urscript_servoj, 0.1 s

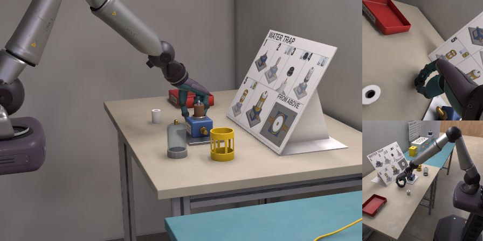R joints -5 33 8 100 8 11 -17, 602 140 22, -1 0 -100, 94 34 -1, 19, tips 15 29 124, 23 63 126, 6 63 125, -10 43 56, -22 42 51. Torso joints 598. Base. Camera 137 -1566 494, 23 94 -26, 97 -25 -3
servoj([-0.0932, 0.5778, 0.1323, 1.7382, 0.1413, 0.1973, -0.2970])
rq_move(204)
set_thumb([0.015, 0.029, 0.124])
set_index([0.023, 0.063, 0.126])
set_middle([0.006, 0.063, 0.125])
set_ring([-0.010, 0.043, 0.056])
set_little([-0.022, 0.042, 0.051])
set_torso([0.598])
set_base([0.000, 0.000, 0.0000])

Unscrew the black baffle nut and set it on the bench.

servoj([-0.0912, 0.5861, 0.1347, 1.7392, 0.1410, 0.1879, -0.2988])
rq_move(245)
set_thumb([0.016, 0.050, 0.117])
set_index([0.022, 0.049, 0.121])
set_middle([0.007, 0.055, 0.121])
set_ring([-0.011, 0.042, 0.056])
set_little([-0.021, 0.041, 0.051])
